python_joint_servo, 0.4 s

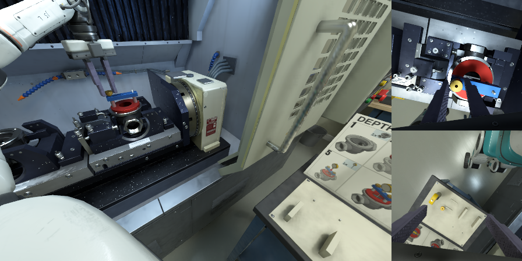R joints 159 56 -116 107 -45 111 -129, 311 -284 1266, 0 0 -100, 0 100 0, 128. L joints 149 67 -130 60 -81 114 72, 393 601 1206, 0 1 -100, 100 -9 0, 33. Torso joints 404. Base. Camera 144 45 1388, 68 42 -60, 52 -85 0
right.servo_j([2.780, 0.971, -2.032, 1.860, -0.786, 1.941, -2.259])
right.gripper.move(0.128)
left.servo_j([2.596, 1.162, -2.265, 1.040, -1.408, 1.989, 1.257])
left.gripper.move(0.033)
torso.move(0.404)
base.move(0.000, 0.000, 0.000)

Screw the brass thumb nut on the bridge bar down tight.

left.servo_j([2.585, 1.167, -2.242, 1.046, -1.420, 1.994, 2.228])
